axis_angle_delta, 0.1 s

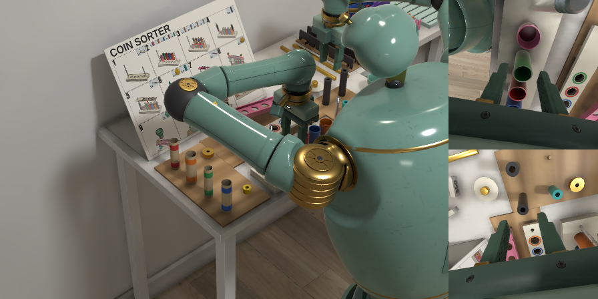R 498 -215 140, 0 0 -100, -100 0 0, 40. L 371 39 90, 0 0 -100, 100 0 0, 42. Base. Camera -605 1068 1241, 59 -49 -64, -64 -77 0

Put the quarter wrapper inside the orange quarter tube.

right position: 0.0 0.0 0.0
left position: 0.5 0.3 2.9
base: 0.0 0.0 0.0
